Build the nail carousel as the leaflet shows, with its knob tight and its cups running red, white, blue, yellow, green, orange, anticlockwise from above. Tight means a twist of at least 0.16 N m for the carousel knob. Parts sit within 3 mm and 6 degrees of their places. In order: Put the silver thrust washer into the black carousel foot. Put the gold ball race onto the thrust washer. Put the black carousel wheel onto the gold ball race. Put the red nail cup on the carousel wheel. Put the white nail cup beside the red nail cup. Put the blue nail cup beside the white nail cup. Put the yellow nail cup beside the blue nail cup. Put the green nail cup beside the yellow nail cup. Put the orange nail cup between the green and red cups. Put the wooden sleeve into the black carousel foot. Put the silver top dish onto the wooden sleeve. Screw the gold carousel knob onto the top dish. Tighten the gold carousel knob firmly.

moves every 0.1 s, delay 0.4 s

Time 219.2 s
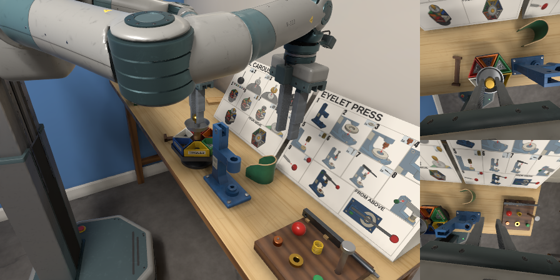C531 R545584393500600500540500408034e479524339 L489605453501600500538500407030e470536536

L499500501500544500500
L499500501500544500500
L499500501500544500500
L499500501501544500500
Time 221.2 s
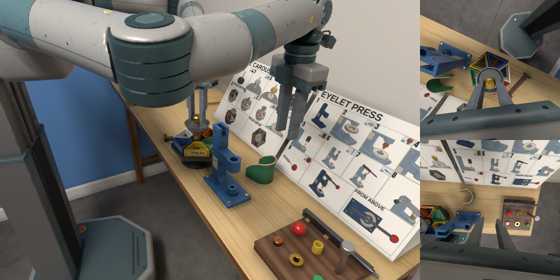C531 R545583393500600500540500408034e479525339 L489605453499600500417499555030e472527536

L499499501500544500500
L499499501500544500500
L499499501500544500500
L499499501500544500500e501495497
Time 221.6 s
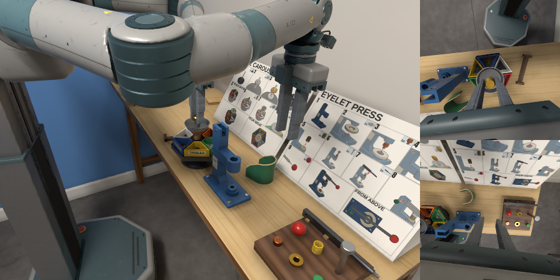C531 R545584393500600500540500408034e479525339 L489605453499600500455499589030e472525536

L499499501500544500500
L499499501500544500500
L499499501500544500500
L499499501500544500500
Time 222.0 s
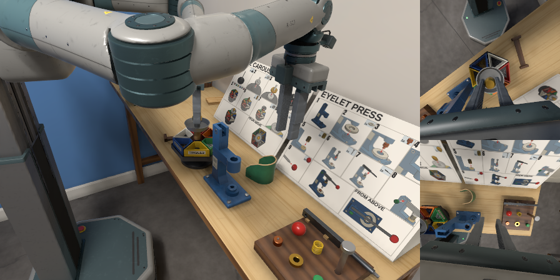C531 R545583393500600500540500408034e479525339 L489606453499600501506500600030e472524536

L499499501500543500500
L499499501500538500500e500496499
L499499501500531500500
L499499501500519500500
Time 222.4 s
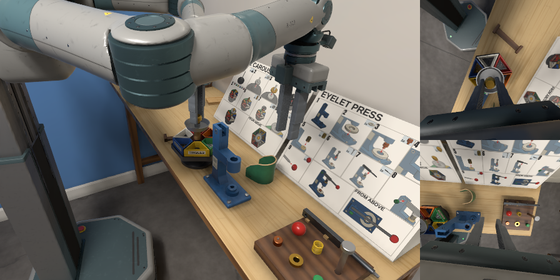C531 R545583393500600500540500408034e479525339 L489606453500600501555500584030e472523535

hold
L499499501500503500500
hold
hold
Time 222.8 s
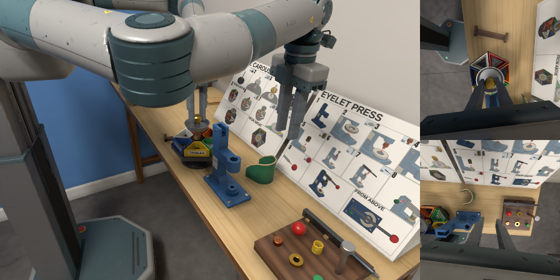C531 R545583393500600500540500408034e479524339 L489606453500600501586500551030e472521535

hold
L499499501500500500514
L499499501500500500511
hold
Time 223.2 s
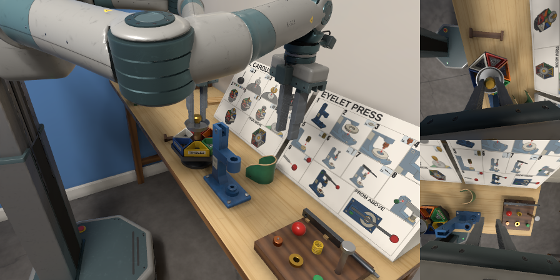C531 R545584393500600500540500408034e479524339 L489606453500600501590500543030e472521535

hold
L498499500500496500500
L498499500500488499500
L498499500500473499500
L498499501500456500500
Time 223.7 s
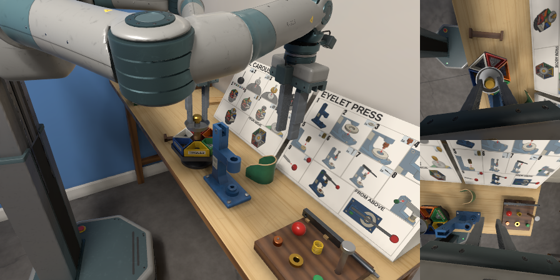C531 R545584393500600500540500408034e479524339 L489606453500600501590500543041e472521535

L499499501500442500500
L499499501500434500500e500505499
L499499501500431500500
L498499501500431499500
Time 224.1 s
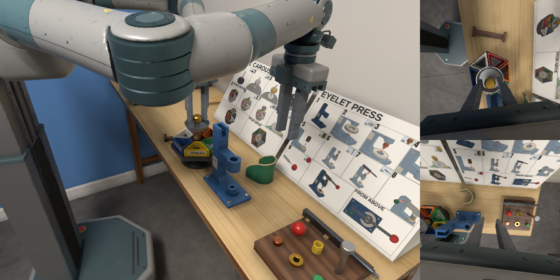C531 R545583393500600500540500408034e479524338 L489606453500600501584499555041e472521535

L498499501500431499500
L498499501500431499500e500505499
L499499501500430500500
L499499501500430500500
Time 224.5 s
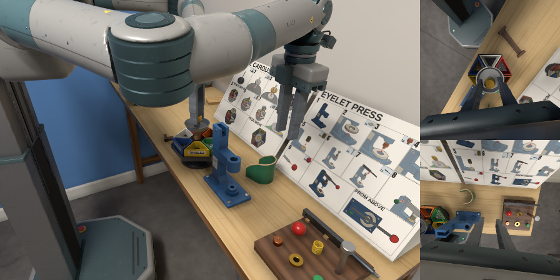C531 R545584393500600500540500408034e479525338 L489605453499600501517499599041e472524535

L499499501500431500500
L498499501500431499500e499506500
L498499500500431499500
L498499500500431500500
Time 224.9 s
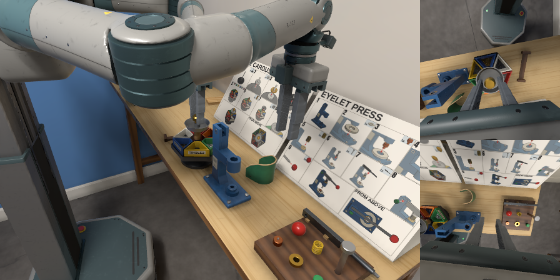C531 R545584393500600500540500408034e479525338 L489606453500600501448499585041e472525536

L498499500499431500500
L499499501499430500500e499508500
L499499501500430500500
L499499501500431500500
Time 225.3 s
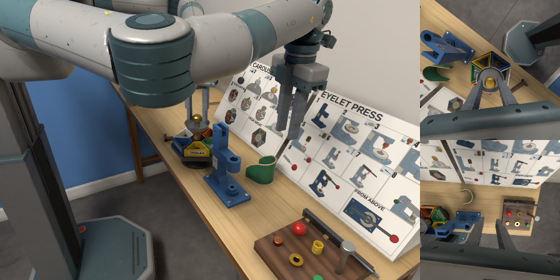C531 R545583393500600500540500408034e479525339 L489605454500600500402500520041e472527536

L498499501500431500500
L499499501500431500500
L499499501500431500500e499510499
L499500501500431500500
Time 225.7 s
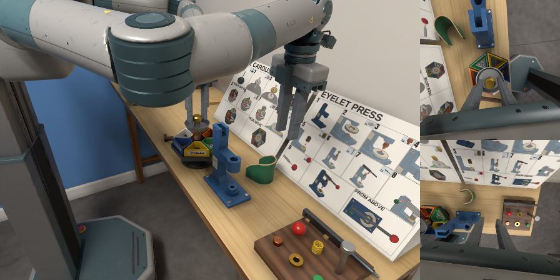C531 R545584393500600500540500408034e479524338 L489605454500600499419500442041e471530536

L499499500500430499500
L498499500500430499500
L498499501500431500500e497512498
L498499501500431500500
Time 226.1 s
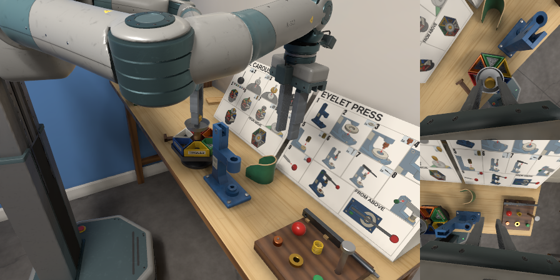C531 R545584393500600500540500408034e479525338 L489605454500600500487500401041e470534536

L499499501500436500500
L498500500500446499500
L499499500500460499500e499507499
L498499500500473499500
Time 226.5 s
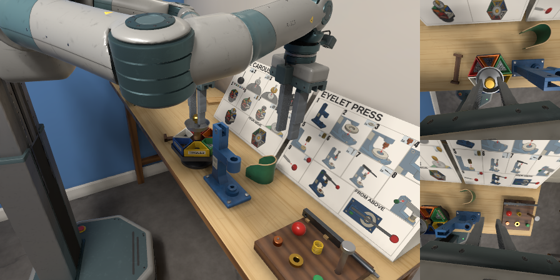C531 R545583393500600500540500408034e479525338 L489605453501600500563500423041e470538536

L499499501500483500500
hold
hold
hold
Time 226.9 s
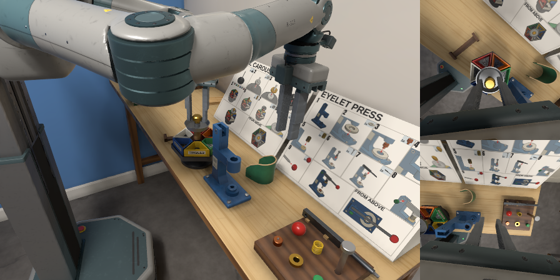C531 R545584393500600500540500408034e479524338 L489606453501600501598500479041e469541536

L498499501500500500494
hold
hold
L499499501500500499494
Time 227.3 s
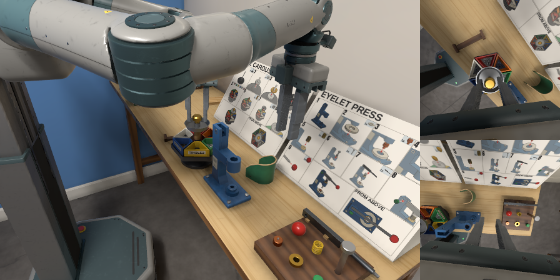C531 R545583393500600500540500408034e479525338 L489606453500600501600500493041e469542536

hold
L499499501499500500494
hold
L499499501500500500500
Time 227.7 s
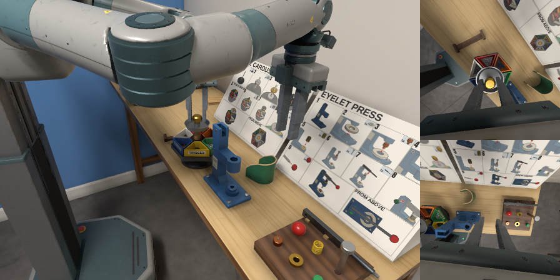C531 R545583393500600500540500408034e479525338 L489606453500600501600500493035e469542536

hold
hold
L499499501500508500500
L499500501500515500500
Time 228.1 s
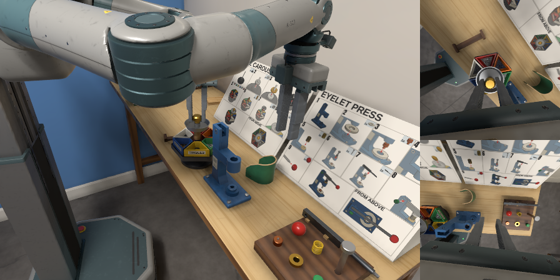C531 R545583393500600500540500408034e479525338 L489606453500600500600500493031e469542536

L499500500500521500500
L499500500500523500500
L499500500500524499500
L499500500500524500500
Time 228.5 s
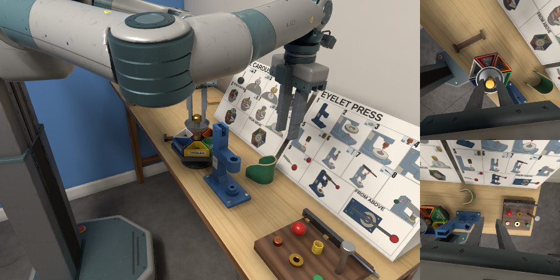C531 R545584393500600500540500408034e479525339 L489606453500600501600500492031e469542536

L499500500500523500500
L499500501500523500500e501494500
L499500501500523500500
L499500500500523500500
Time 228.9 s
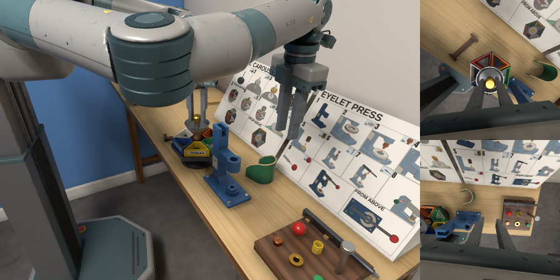C531 R545583393500600500540500408034e479525339 L489606453501600501594500466030e469541536

L499500500500523500500
L499500500500523500500
L499500500500524500500
L499500500500524500500
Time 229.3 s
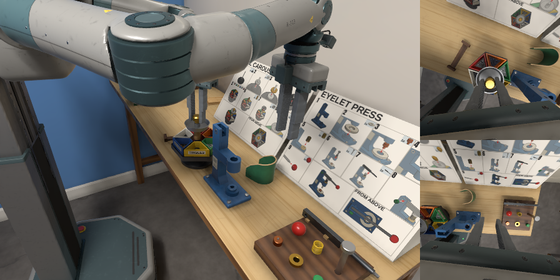C531 R545583393500600500540500408034e479524339 L489606454501600501581500442030e469539536

L499500500500524500500
L498500501500523500500
L498500501500523500500
L498500501500523500500e501494500
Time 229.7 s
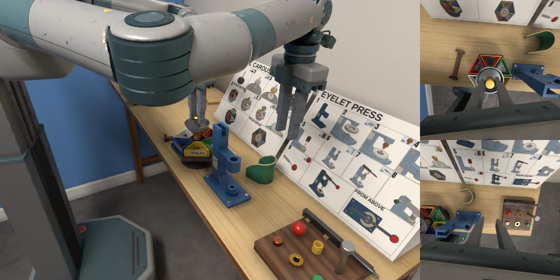C531 R545583393500600500540500408034e479524339 L489606454501600500559500420030e470537536

L498500501500523500500
L498500501500523500500
L498500501500523500500
L498500501500524500500
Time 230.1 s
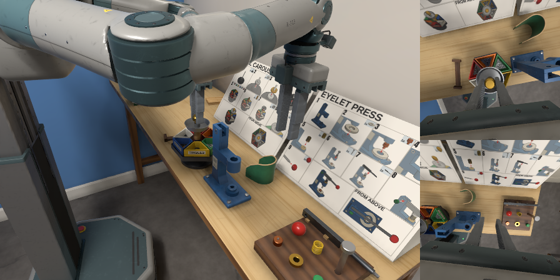C531 R545584393500600500540500408034e479524338 L489606454501600500538500408030e470536536

L498500501500524500500
L498500501500523500500
L498500501500523500500
L498500501500523500500
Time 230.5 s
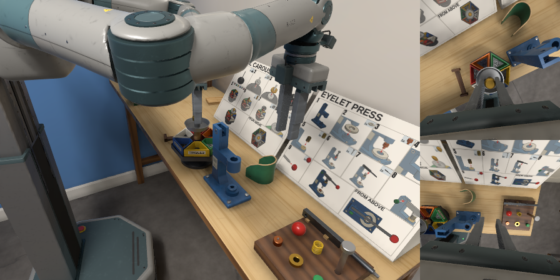C531 R545584393500600500540500408034e479524338 L489606454501600500508500400030e470534536

L498500501500523500500
L498500501500523500500
L498500501500523500500
L498500501500524500500
